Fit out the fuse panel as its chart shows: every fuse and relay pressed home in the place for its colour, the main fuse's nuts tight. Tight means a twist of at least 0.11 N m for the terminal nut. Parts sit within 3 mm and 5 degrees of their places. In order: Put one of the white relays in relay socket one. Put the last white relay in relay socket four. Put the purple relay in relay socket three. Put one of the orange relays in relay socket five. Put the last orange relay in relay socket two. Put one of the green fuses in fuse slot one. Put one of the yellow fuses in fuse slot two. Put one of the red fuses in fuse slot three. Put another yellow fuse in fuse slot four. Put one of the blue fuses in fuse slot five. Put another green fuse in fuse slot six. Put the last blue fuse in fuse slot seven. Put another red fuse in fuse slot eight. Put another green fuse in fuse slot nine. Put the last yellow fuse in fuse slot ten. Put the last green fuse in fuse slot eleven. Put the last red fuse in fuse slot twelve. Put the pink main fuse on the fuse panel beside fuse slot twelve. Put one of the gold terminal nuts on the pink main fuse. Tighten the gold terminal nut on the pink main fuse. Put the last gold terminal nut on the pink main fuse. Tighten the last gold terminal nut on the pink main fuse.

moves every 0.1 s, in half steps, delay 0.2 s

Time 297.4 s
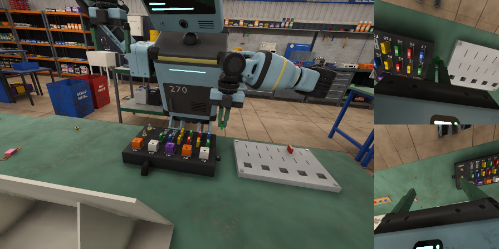C526 R434508416500600500599500483110e391461479 L535564385501600500598499483008e613521392

L414500508
L414502508
L414502507
L414500510
L419500512
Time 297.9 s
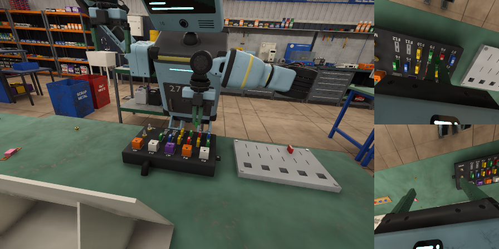C526 R434508416500600500599500483110e391461479 L512565388501600500598499483008e590520382

L431506509
L448514506e451498499
L472522503
L491522504
L498516502
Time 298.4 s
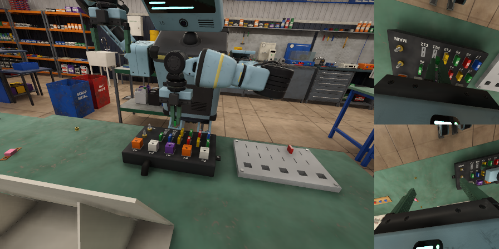C526 R434508416500600500599500483110e391461479 L494566390501600500598499482008e570520380

hold
hold
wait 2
L500504500
L498508500
L496512501
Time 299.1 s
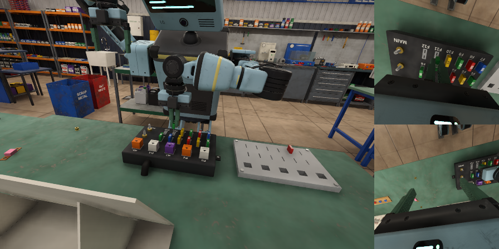C526 R434508416500600500599500483110e390460479 L493569390500600500598500482008e569521380

L498512500
L500512500
L500510500
L500510500
L500510500
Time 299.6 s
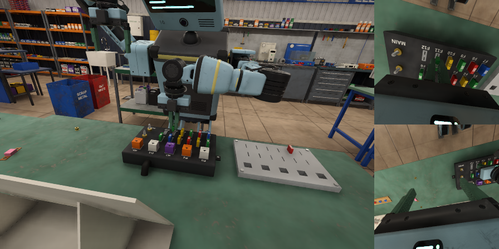C526 R434508416500600500599500483110e390460479 L493572391500600500598500482008e569523380

L500512500
L498512500
L498514500
L498514500
L498518500
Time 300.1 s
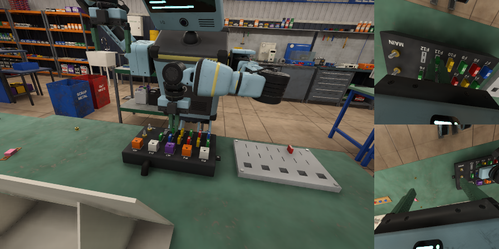C526 R434508416500600500599500483110e390460479 L493575391500600500598500482008e569524380

L498520500
L498522500
L498522500
L498526500
L500500498500500500500
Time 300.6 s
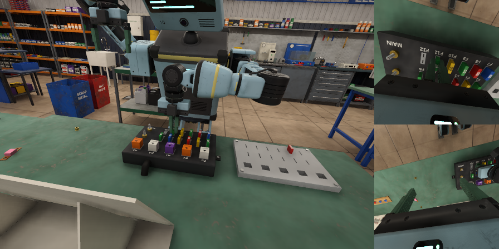C526 R434508416500600500599500483110e390460479 L493576391500600499598500483008e569525380

L498500498
hold
hold
hold
hold
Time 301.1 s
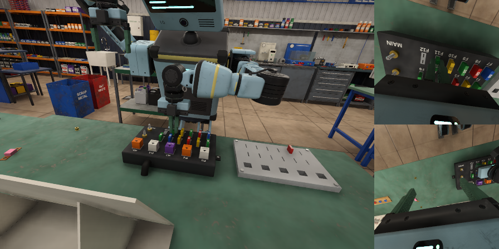C526 R434508416500600500599500483110e390460479 L493576391501600500598499482008e569525380

L498498500
L498496500500500502500
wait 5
L500500500500500500500
hold
hold
hold
L500500500500500500514
L500500500500500500513
hold
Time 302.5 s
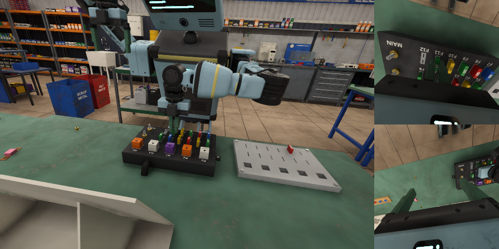C526 R434508416500600500599500483110e390460479 L493576391500600500598500483008e569525380

hold
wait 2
L498484500
L500468502
L516460499
L540460496500500500503
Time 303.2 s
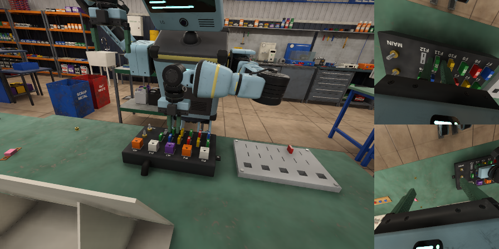C526 R434508416500600500599500483110e390460479 L493575391500600500598500483021e569525380

L568474491
L587490487
L595500488
L596500490
L594500492
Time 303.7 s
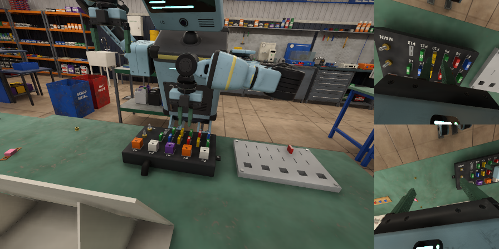C526 R434508416500600500599500483110e390460479 L506567389500600499598500483024e582521381

L594502492
L596502492e593498541
L596500490
L595498488
L595498486
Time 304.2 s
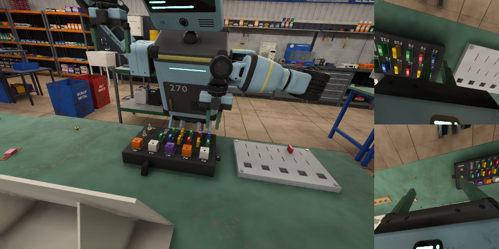C526 R434508416500600500599500483110e390460479 L532567386500600499598500482024e608522389

L595498486
L593498486e572496568
L595500488
L598500489
L598502491
